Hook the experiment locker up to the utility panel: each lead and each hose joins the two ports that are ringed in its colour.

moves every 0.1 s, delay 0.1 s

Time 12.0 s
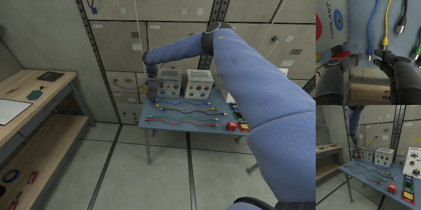C545 R488676451498600500498500400028t500474676i515524678m485524678e558543380

hold
hold
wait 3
R499501498503500500500
R499502496507501500500
R500503495511502500500
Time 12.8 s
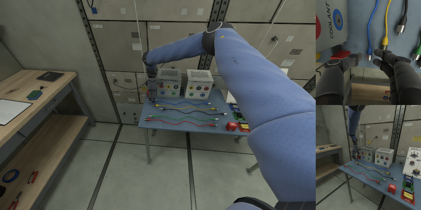C545 R487676451498600503497503400028t500474676i515524678m485525678e559542380

R500503494512502499500
R499504495509502499500
R499505497504501500500
R500506499
R500506499
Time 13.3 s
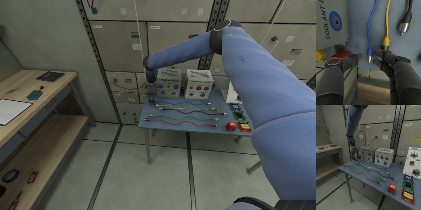C545 R487678450499599517494517402028t500474676i515525678m485525678e566541380

R499506499
R499506499
R499506499
R500506499
R500506499
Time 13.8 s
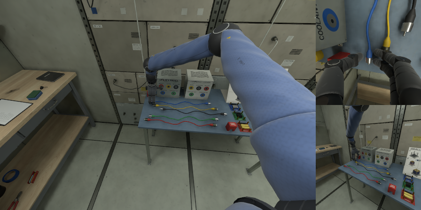C545 R487682450498599517495517402028t500474676i515524678m485525678e565543380

R500506499
R499504498
R499500498
hold
hold
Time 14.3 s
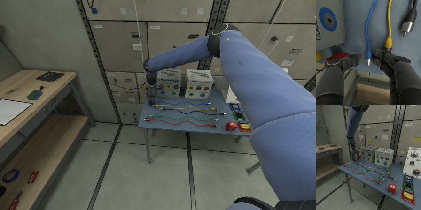C545 R487682450498599516495516401027t500474676i515524678m485525678e565545380

hold
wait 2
R499500498497500500500i500501501
R499500497492500500500
R499500496490500501500
R499500497491500501500
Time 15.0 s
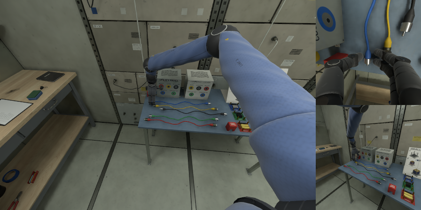C545 R487683449498599511495511401028t500474676i515525678m485525678e564545380

Ri500500499
R498500499498500500500
hold
hold
R500500499
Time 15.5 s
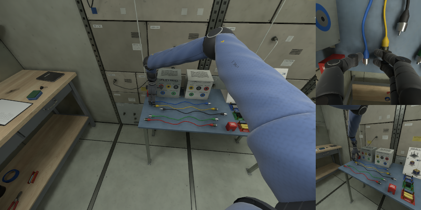C545 R487683448497600502495502400028t500474676i515525678m485525678e561547380

hold
R501500499
R501500499
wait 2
R499501499
R499502500499500500500
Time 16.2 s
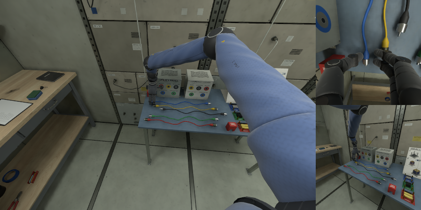C545 R488683448497600502495502400028t500474676i515525678m485525678e561547380

R500504502
R500505502499500500500
R500505500499500500500
R499504499
R499503499
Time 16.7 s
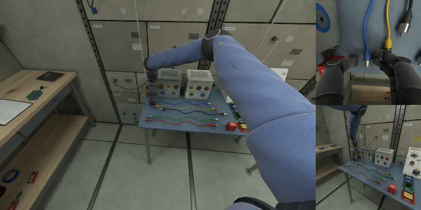C545 R488685449497600500495500400028t500474676i515525678m485525678e560549380

R499500499i500500501
hold
R500500499
hold
hold
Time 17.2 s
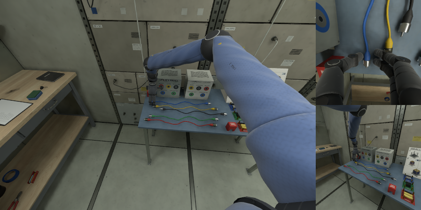C545 R488685449497600500495500400028t500474676i515524678m485525678e559549380

hold
Rt500502500i500497500m500498500
Rt500510500i500489500m500489500
Rt500503499i500497499m500498499
Rt500509497i500492497m500493497
R499501499t500513495i500490496m500490496
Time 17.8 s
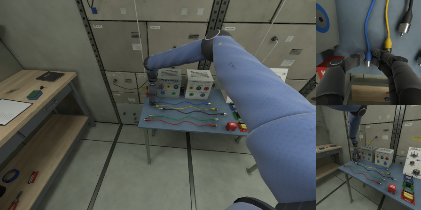C545 R488685449497600500495500400017t500479676i515518678m485520678e560549380

Rt500515494i500489496m500487496
hold
Rt500513495i500491497m500487496
hold
hold
Rt500514495i500490497
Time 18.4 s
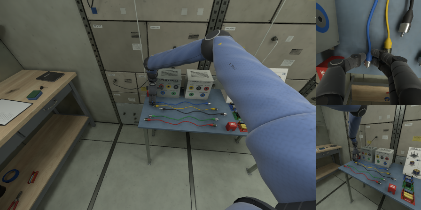C545 R488685449497600500495500400012t500482675i515515677m485519677e560549380

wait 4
Rt500514494i500489496m500486495
R499500499
hold
hold
R499495499
R500490499500501500500
R501487499500507500500
R501488498500514500500
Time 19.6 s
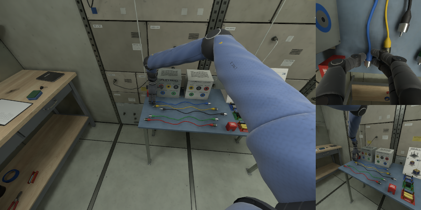C545 R488683449497600500494500400012t500483675i515515677m485519678e560548380

R502489497500517500500
R504489497500518500500
R505489498500518500500
R506490497500518500500
R506492496500518500500
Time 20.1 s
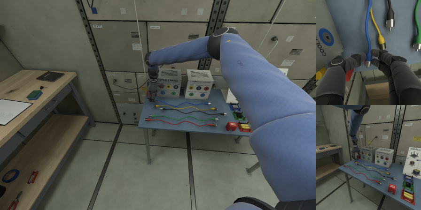C545 R490677449497600501465500407012t500483675i515515677m485519678e566547380

R508492496500518500500
R509493497500518500500
R509494497501517500500e516498498
R510496496501517500500
R511496497500518500500
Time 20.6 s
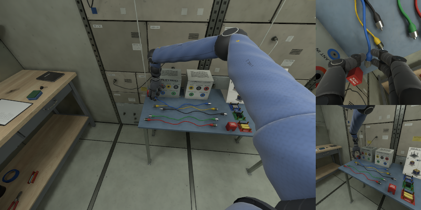C545 R494673447497600503436500423012t500483675i515515677m485519678e574547379

R511497497500518500500
R511497498500518500500
R511499498500518500500
R511499498500517500500
R511500499501517500500
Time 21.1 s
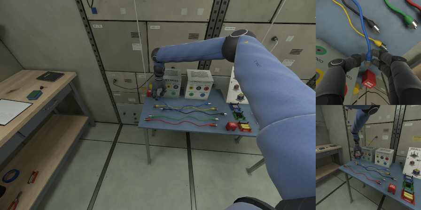C545 R501671447498600504414500449012t500483675i515515677m485519678e581549378

R510501500501518500500
R510503501500518500500e510503498
R510503503500518500500
R508503506500518499500
R505503508501516499500
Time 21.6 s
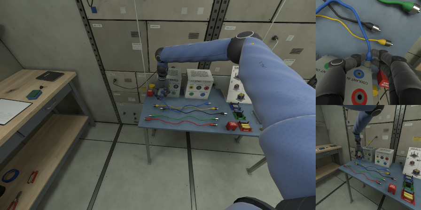C545 R507671448499600505402500480012t500483675i515515677m485519678e586550377

R501503504501510500500
hold
R500499499
hold
hold
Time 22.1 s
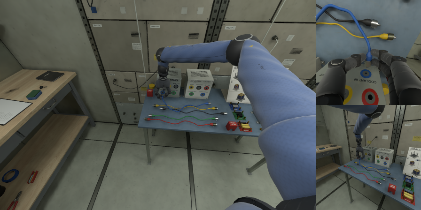C545 R508672450500600506400500496012t500483675i515515677m485519678e586552378

R499500503500501500500
R498500507500503500500
R498501508500503500500
R499501508500502500500
hold
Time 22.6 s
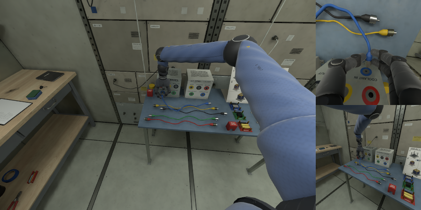C545 R508672453500600506400500499012t500483675i515515677m485519678e584553378

R499500501501501499500
hold
hold
R500501503
R500503507
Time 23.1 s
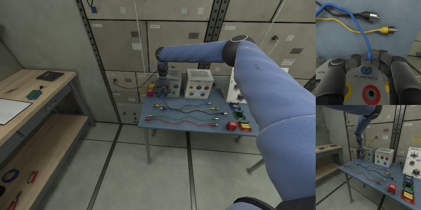C545 R508672455500600506400500500012t500483675i515515677m485519678e582554378

R500504507
R500503506500500500500
R500502504
R500501503
R500501503
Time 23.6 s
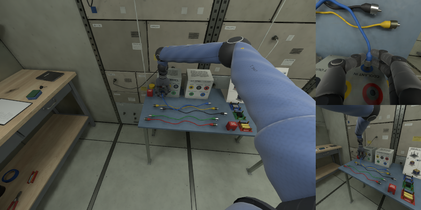C545 R508674458500600506400500500012t500483675i515515677m485519678e579555379

R500500503
hold
hold
hold
R499500503t500522490i500483493m500480493
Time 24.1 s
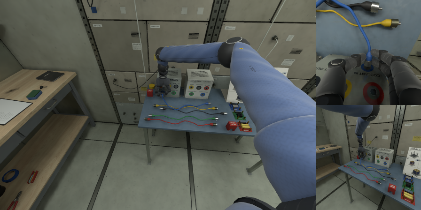C545 R509674460500600506400500500012t500483675i515515677m485519678e579555379

R499500505t500525488i500481491m500478491
R500500506m500477491
R500500506i500481491
R500500508
R500500509
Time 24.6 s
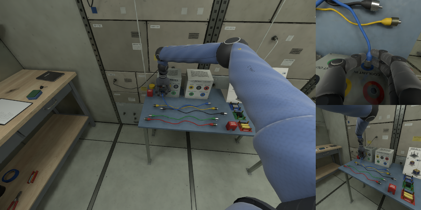C545 R509674461500600505400500500011t500483675i515514677m485519678e577556380

hold
hold
R500501503
R500501501
R500501499
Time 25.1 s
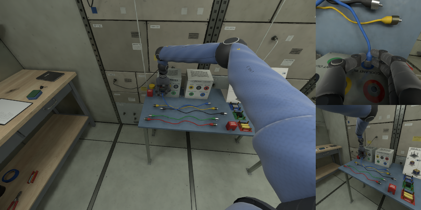C545 R509674462500600506400500500011t500483675i515514677m485519678e576556380

R499501498
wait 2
R499500498t500522489i500484493m500480492
Rt500510495i500494497m500490496
Rt500496500i500506500m500501499
Rt500491501i500510501m500506500
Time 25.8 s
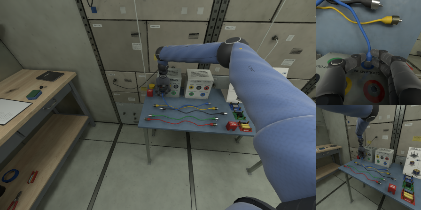C545 R509674461500600506400500500012t500483675i515515677m485519678e578556379

Rt500491502i500510501
Ri500506501m500505501
Rt500498500m500502500
R499496499
R499489497t500501500m500499500
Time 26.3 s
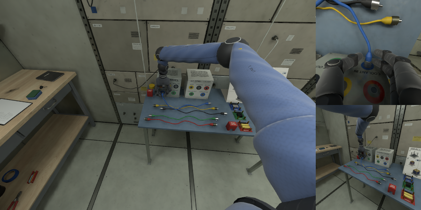C545 R509674461500600506400500500029t500473677i515525678m485525678e578556379

R501482493500501500500
R505479488500505500500e514481497
R512480484499509500500e519473495
R521483482499511500500e525481494
R527486483499511500500e532489492
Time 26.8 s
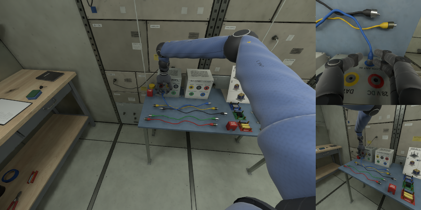C545 R511665457501600506400500507028t500474677i515525678m485524678e584547378

R532490484499510500500e532487491
R532492485498510500500e529483490
R532493485498510500500e531489489
R531493486499511500500e531495489
R530495487499511500500e530499489
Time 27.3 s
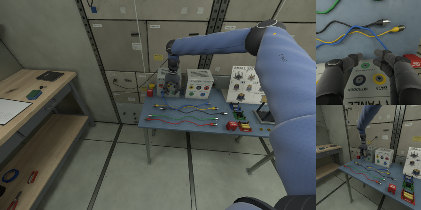C545 R528660449501600504404500526028t500474677i515525678m485524678e600540373

R525496488499510500500e525498490
R517495490499510500500
R509495492499509500500
hold
R500500498499501500500
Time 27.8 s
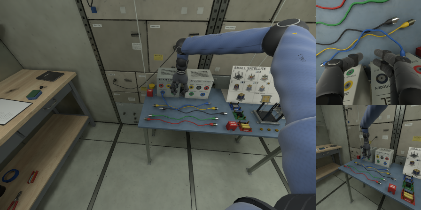C545 R540657444501600503410500544028t500474677i515525678m485524678e612538368

hold
hold
Rt500498501i500501501m500502501
Rt500485505i500514504m500515504
Rt500463507i500532505m500538506
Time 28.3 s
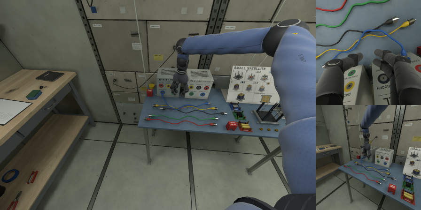C545 R540657443501600502411500545031t500473677i515526679m485526679e612539369

Rt500447501i500552501m500549502
Rt500455496i500550496m500545497
Rt500473494i500533494m500531494
Rt500484495
Ri500505498
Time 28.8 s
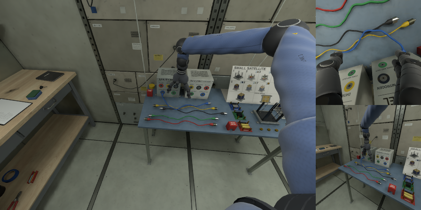C545 R540657443501600502411500545152t500413679i515587679m485586680e612539369

hold
R500500498t500507500i500494500m500494500
R503500497t500514500i500488500m500489499
R507500495i500489500m500490500
R510500494500501500500t500509499i500490499m500490499
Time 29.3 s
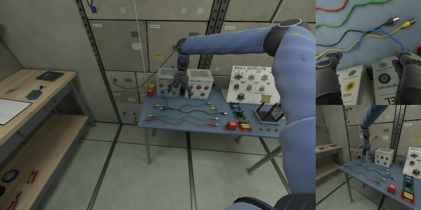C545 R541657443501600502411500545140t500417677i515580679m485580679e612539368

R513501494501504501500t500507500i500489500m500489500
R516501495501506501500t500507500i500489500m500489500
R520502495501508501500t500506500i500488500m500489500
R522502495501509501500t500507500i500489500m500489500
R524503494501509502500t500507500i500489500m500489500
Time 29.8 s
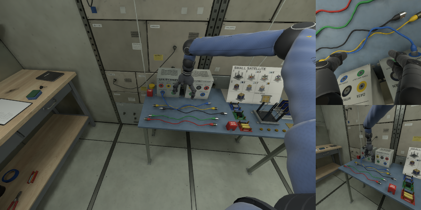C545 R550658441500600503416498554112t500429677i515563678m485564678e621540364

R526503494501508502500t500508500i500488500m500489500e525503486
R527504494501508501500t500509500i500488500m500489500
R526504495501508501500t500509500i500488494m500488496
R527505495501509501500t500509500i500488488m500488491
R527505496501509501500t500509500i500487484m500488485
